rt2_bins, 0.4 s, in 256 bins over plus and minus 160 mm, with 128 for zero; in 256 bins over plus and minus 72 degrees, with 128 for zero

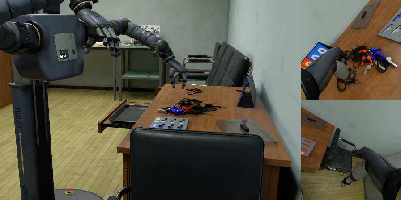R 471 -236 1116, 0 0 -100, 100 0 0, 96, tips 15 -12 123, 21 106 124, 4 106 125, -13 107 122, -28 104 102. L 452 449 878, 1 0 -100, -100 2 -1, 19, tips 15 -23 124, 15 -71 125, 6 -43 74, -10 -40 66, -22 -39 60. Base. Camera 1122 -1148 1234, -45 86 -24, 89 46 1

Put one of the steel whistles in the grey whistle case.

0 128 128 128 128 128 128 0 128 128 128 128 128 128 128 128 128 128 128 128 128 128 128 124 114 101 128 127 134 207 128 128 128 128 128 128 128 128 128 128 128 128 128 128 128 128 128 128
